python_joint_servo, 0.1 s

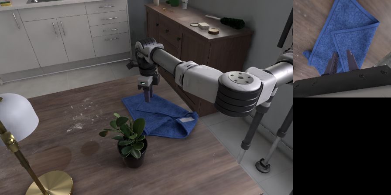R joints -18 90 90 98 89 91 140, 687 -273 825, -2 0 -100, -65 -76 1, 25. Torso joints 563. Camera 914 356 1321, -26 -76 -60, -94 35 -3
arm.servo_j([-0.309, 1.577, 1.563, 1.708, 1.548, 1.580, 2.447])
arm.gripper.move(0.025)
torso.move(0.563)

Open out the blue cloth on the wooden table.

arm.servo_j([-0.244, 1.571, 1.578, 1.607, 1.567, 1.567, 2.544])
